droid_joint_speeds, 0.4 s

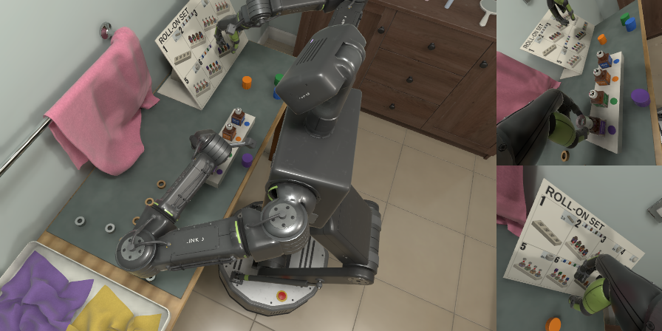R joints 58 105 -53 134 -113 69 -117, 351 -426 983, 0 0 -100, 91 -42 -1, 33, tips 15 23 124, 23 71 125, 6 71 125, -10 41 66, -21 39 60. L joints 75 25 -86 137 48 -77 50, 297 -34 905, 7 4 -100, -50 87 0, 11, tips 16 -28 124, 16 -65 125, 6 -45 63, -10 -42 56, -22 -42 51. Torso joints 380. Base. Camera 95 491 1836, 7 -49 -87, -97 -25 6

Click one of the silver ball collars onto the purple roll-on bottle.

[0.00, 0.00, 0.00, 0.00, 0.00, 0.00, 0.00, 0.66, 0.000, 0.000, 0.000, 0.000, 0.000, 0.000, 0.000, 0.000, 0.000, 0.000, 0.000, 0.000, 0.000, 0.000, 0.000, -0.02, 0.00, -0.02, -0.01, -0.03, 0.01, -0.01, 1.00, 0.000, 0.000, 0.000, 0.000, 0.000, 0.000, 0.000, 0.000, 0.000, 0.000, 0.000, 0.000, 0.000, 0.000, 0.000, 0.000, 0.000, 0.000, 0.000]
